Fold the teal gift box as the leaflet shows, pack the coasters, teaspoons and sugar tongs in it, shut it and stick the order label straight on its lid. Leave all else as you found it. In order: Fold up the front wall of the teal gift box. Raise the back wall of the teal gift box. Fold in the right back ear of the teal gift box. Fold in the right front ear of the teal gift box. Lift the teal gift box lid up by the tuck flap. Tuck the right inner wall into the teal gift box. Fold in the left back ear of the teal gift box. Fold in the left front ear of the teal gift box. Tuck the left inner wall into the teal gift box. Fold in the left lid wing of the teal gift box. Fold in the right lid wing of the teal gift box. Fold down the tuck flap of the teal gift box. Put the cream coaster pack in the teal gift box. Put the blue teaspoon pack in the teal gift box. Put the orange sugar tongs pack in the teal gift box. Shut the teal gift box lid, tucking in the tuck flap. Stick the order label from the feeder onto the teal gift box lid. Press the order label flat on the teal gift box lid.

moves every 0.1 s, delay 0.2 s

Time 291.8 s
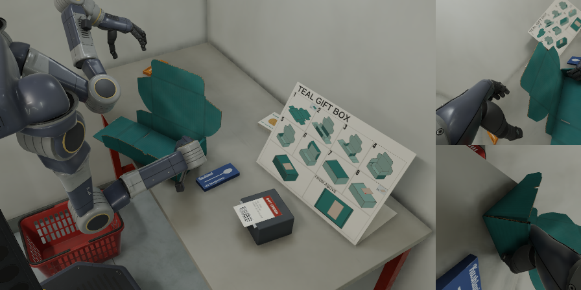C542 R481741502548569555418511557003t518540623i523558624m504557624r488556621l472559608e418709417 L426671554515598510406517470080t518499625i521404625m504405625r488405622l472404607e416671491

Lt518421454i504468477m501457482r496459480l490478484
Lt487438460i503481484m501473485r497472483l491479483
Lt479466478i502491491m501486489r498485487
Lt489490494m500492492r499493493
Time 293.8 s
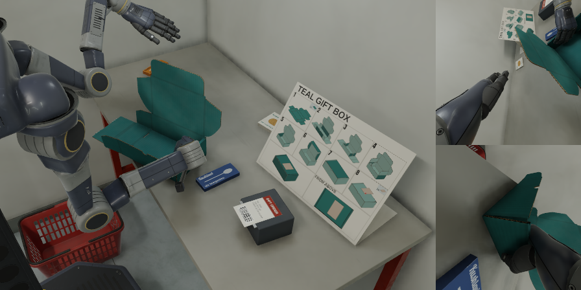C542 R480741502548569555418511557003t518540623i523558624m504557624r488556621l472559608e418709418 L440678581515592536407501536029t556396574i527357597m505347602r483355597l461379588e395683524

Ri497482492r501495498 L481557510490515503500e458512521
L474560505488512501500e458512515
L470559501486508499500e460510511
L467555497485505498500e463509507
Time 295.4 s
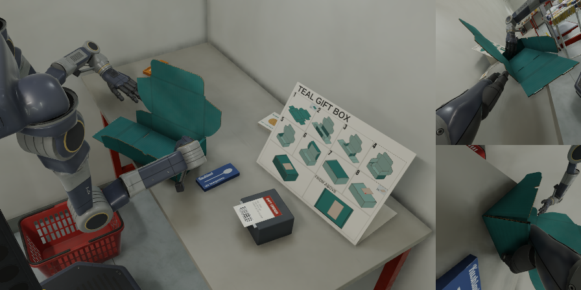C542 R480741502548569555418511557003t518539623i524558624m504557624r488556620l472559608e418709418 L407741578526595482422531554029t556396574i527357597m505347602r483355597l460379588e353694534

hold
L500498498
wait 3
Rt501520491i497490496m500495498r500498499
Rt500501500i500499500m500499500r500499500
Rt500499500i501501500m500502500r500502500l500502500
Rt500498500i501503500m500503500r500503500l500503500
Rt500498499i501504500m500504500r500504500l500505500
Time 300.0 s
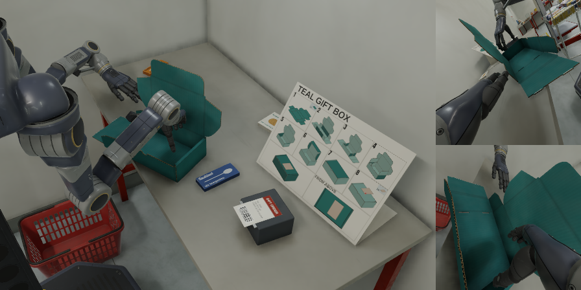C542 R460724507508600500498500600090t515494624i521599626m504599625r487600622l472600605e414706429 L407741578525595482422531554029t556396574i527357597m505347602r483355597l460379588e353694533

R492521505500510505500 Ll500498497
R494525504500508503500
R496526503501506502500
R497525501
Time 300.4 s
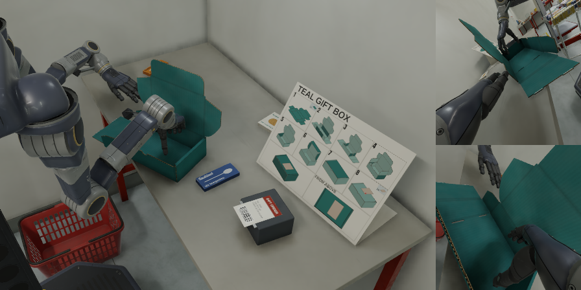C542 R457731509501600499513501599090t515494624i521599626m504599625r487600622l472600605e412707425 L407741578525595482422531554029t556396574i527357597m505347602r483355597l461379588e353694533

R498522500
R499517499
R499510499
R499504499
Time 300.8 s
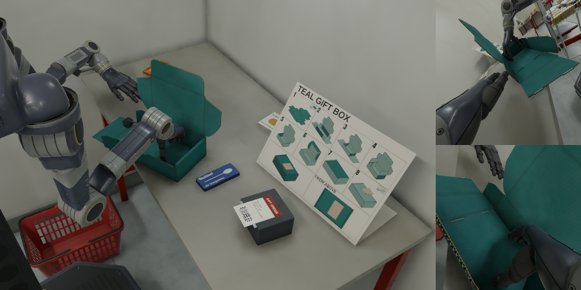C542 R456742510500600499517501599090t515494624i521599626m504599625r487600622l472600605e412708421 L407741578525595482422531554029t556396574i527357597m505347602r483355597l461380588e353694533

hold
hold
hold
hold
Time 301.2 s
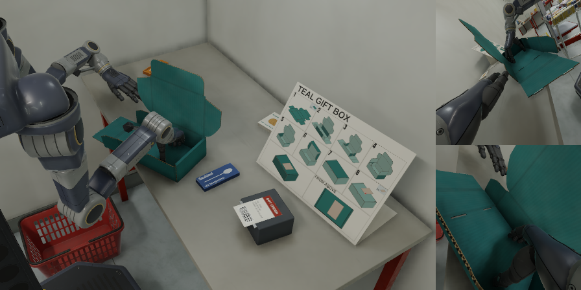C542 R456744510500600500516500599090t515494624i521599626m504599625r487600622l472600605e412708420 L407741578525595482422531554029t556396574i527357597m505347602r483355597l461379588e353694533

hold
R501499498
hold
R500499498500501500500
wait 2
R500500499
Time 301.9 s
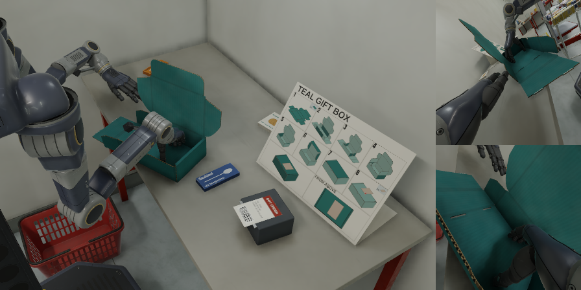C542 R456744510500600499517501598090t515494624i521599626m504599625r487600622l472600605e412708420 L407741578526595482422531554029t556396574i527357597m505347602r483355597l461379588e353694533

R500502499
R500505499
R500507498
R500509497
R500511497m500502501
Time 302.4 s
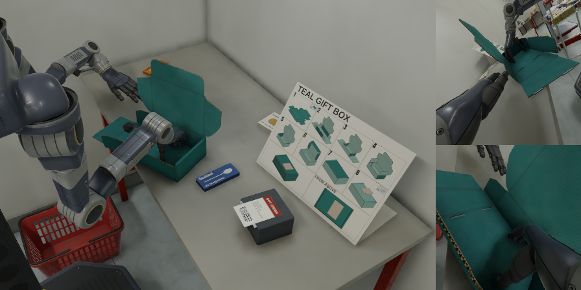C542 R456744510500600501517499598090t515494624i521599626m504598625r487600622l472600605e412708420 L407741578526595482422531554029t556396574i527357597m505347602r483355597l461379588e353694533

R500512497
R500513497m500503501
Rt500502501m500504501
hold
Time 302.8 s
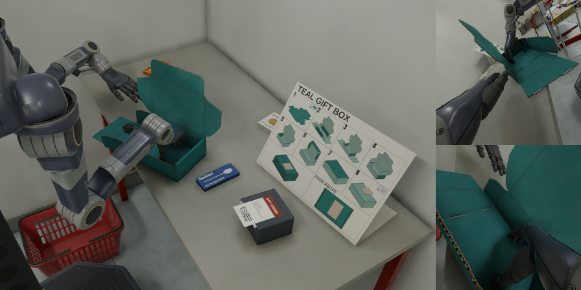C542 R456744510501600502518498598091t515492624i521599626m504597625r487600622l472600605e412708420 L407741578526595482422531554029t556396574i527357597m505347602r483355597l461379588e353694534

Rt501504501m500506501
hold
Rt501504501m500507502
Rt501505501m500507502
Rm500508502 L501501499
R499514496t500505501 L502503497
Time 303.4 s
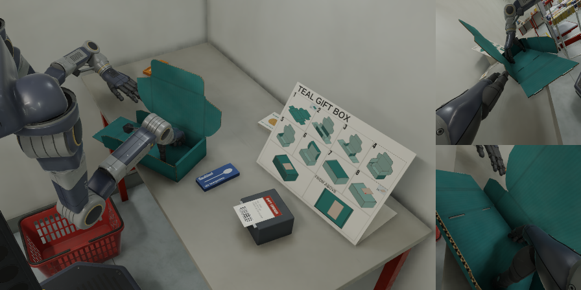C542 R456744510501600502518498598091t515492624i521599626m504597625r487600622l472600605e412708420 L407741578526595482422531554029t556396574i527357597m505347602r483355597l461379588e353694534

Rt500505501m499509501 L505508495
Rt500506501 L507512493
Rt501506501m499510500 L508514492
L508513491l500501500
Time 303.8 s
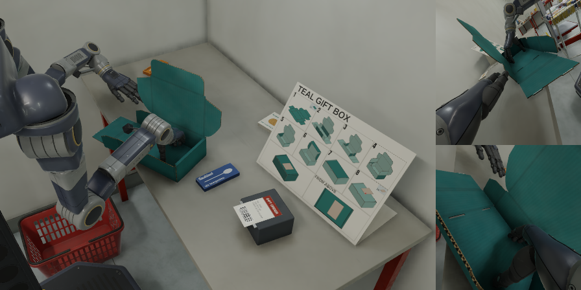C542 R456744510501600502518498598090t515493624i521599626m504597625r487600622l472600605e412708420 L408743577526595482422531554029t556396574i527357597m505347602r483355597l461379588e354695532

R500514497 L506511491
R500513497m500510501 L503508492
Rt501506502 L499505492l499496495
Rm500511501 L496503491
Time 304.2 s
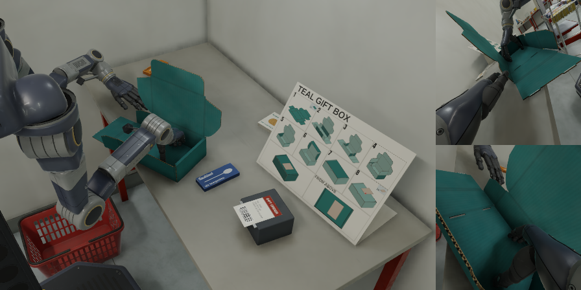C542 R456744510501600502518498598090t515494624i521599626m504598625r487600622l472600605e412708420 L411749573526595482422531554029t556396574i527357597m505347602r483355597l461381590e354697530

Rm499511500 L493501490
Rt501506501 L492499490
Rt501503501m499507500 L493499489501500501500
Rt500505501i500498500m500499500 L494499488
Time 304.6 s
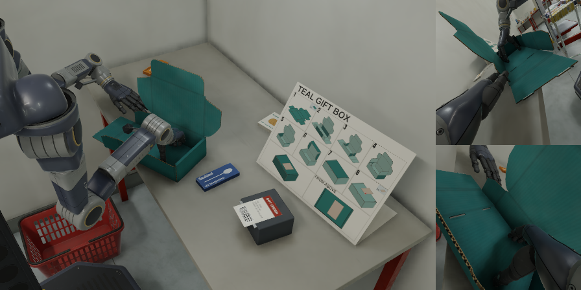C542 R456744510501600502518498598090t515495625i521599626m504599626r487600622l472600605e412709420 L408749569526595483422531554029t556396574i526357597m505347602r483355597l461379588e352700525

Rt500510502i500495501m500497500 L496499487500501501500
Rt500515502i500493501m500496500 L498499487i501500501
Rt501514502 L499500486
Rt501512502i500497501m500497501 L499500485501501501500i502500501
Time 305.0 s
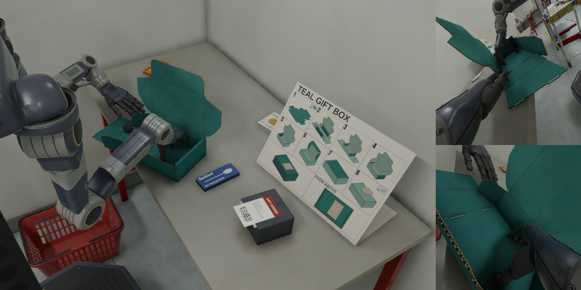C542 R456745510501600501518499598090t515493625i521597626m504599624r487600622l472600605e412708420 L406749564524596483421530554029t556396574i526357597m505347602r483355597l461379588e351703519

Rt501510501i500498500m500498501 L501499486
R500513496t501508501i500499500m500499501 L503498486502500501500i502499499
Rt500506501 L504498486503500501500
Ri500501500 L504498486505500500500i502500499
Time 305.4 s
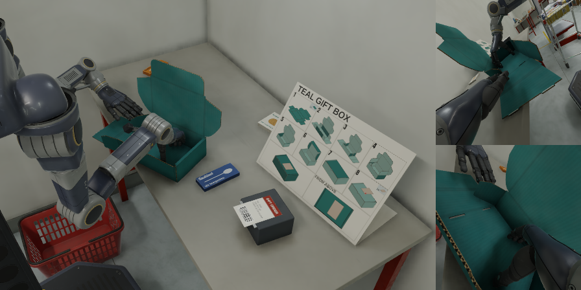C542 R456744510500600501517499598090t515493624i521596626m504599624r487600622l472600605e412708420 L406749558523596484421528555029t556396574i526357598m505347602r483355597l461379588e350706512

Rt500505501m500500501 L506497487507500500500i501499499
L508496487507499500500
Rt500504501i500501500 L510496488507499500500i499500500
L510497489508499500500i499500500
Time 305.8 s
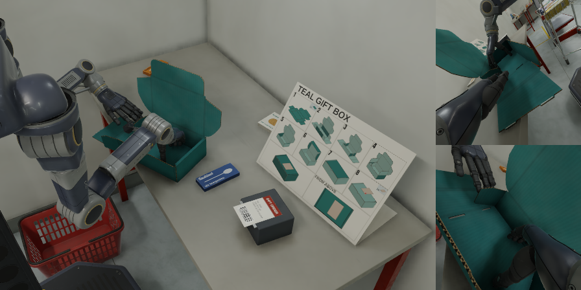C542 R456745511500600501517499598090t515493624i521597626m504599624r487600622l472600605e412708420 L408748552523597494420522556030t556396574i528355596m504347603r483355597l461379588e350708504

L511496490508499500500m501499499
Rt500503501i500502500 L512496490508499500500i500501500
L512496491508500500500i500501500m501499498
L512496491508500500500i500501500
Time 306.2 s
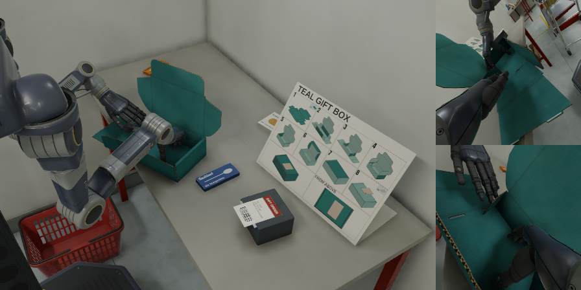C542 R456745511501600501518499598090t515493624i521597626m504599624r487600622l472600605e412708420 L412746548523597504419517557030t556396574i527355596m504347602r483355598l461379588e350709496

R500514495 L511497492508499500500m499500500l500501500
Rt500505501i500499500 L509497493507499500500m499500500
Rt501506501 L506497495r499499499
L504499498502500500500r499499499l499496494
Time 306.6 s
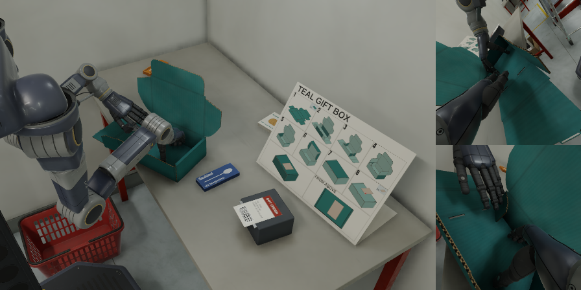C542 R456745511501600501518499598091t515493624i521598626m504598624r487600622l472600605e412708420 L417745545523596516419510558030t556396574i527357596m504346601r483356598l461380589e349710491

L502500499l498494492
Rt500505501 Ll498494492
Rt500504501 Lr500501500l497495493
Ll497496493
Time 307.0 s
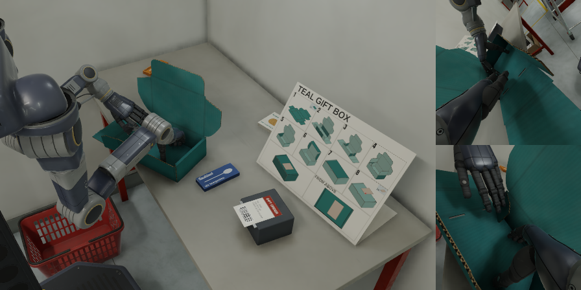C542 R456745510501600501518499598091t515493624i521598626m504599624r487600622l472600605e412708420 L418744544523595519419508558029t556396574i527357596m504347602r482354597l462380589e349710490

Rt500503501i500500499 Ll497497494
Ll497497494
L502500500r500501502l498498495
L503500501
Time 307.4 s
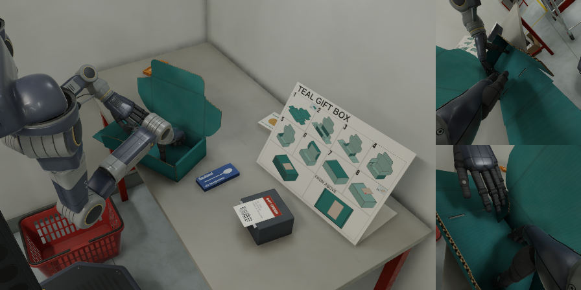C542 R456745511501600501518499598091t515493624i521598626m504598624r487600622l472600605e412708420 L418744544523595519419508558029t556396574i527357596m504347602r482356597l460377586e349710490

L503501502r500499500l498498495
L504501502r500499499l498497494
L504501503l498497493
L503501502l498496492
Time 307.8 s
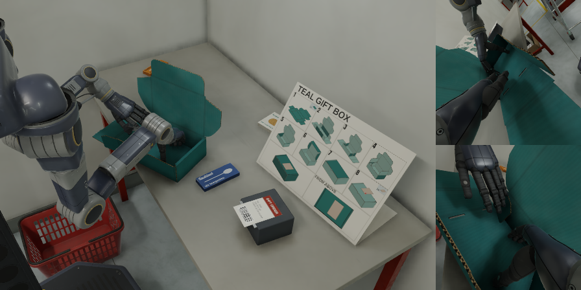C542 R456745511501600501518499598091t515493624i521598625m504598624r487600622l472600605e412708420 L419744545523595519419508558029t556396574i527357596m504347602r482355598l460377585e349710491

L502500501l497497493
Ll497496492
Ll497497493
Ll497497492
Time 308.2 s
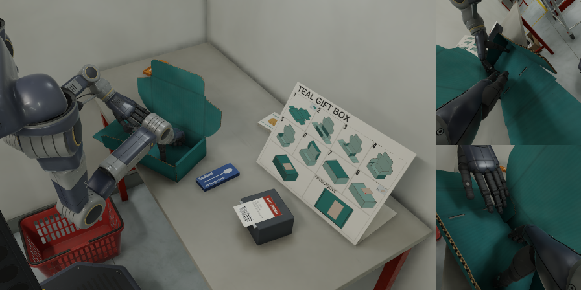C542 R456745511501600501518499598091t515493624i521598625m504598624r487600622l472600605e412708420 L419744545523595519419508558029t556396574i527357596m504347602r482355598l460374582e349710492

L499501500l498498493
L498501500499500501500l501501501
L494501501498500501500l502504506
L490501503496500500500r499500500
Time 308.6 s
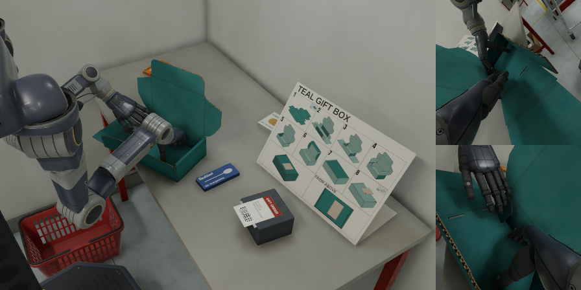C542 R456745511501600501518499598091t515493624i521598625m504598624r487600622l472600605e412708420 L419744545523595518419508558029t556396574i527357596m504347602r483355597l457371576e349710492

L487502504494500500500
L485502506492500502500l501502503
L482502508490500503500l501503503
L481501510489500503500r499501500l501502503
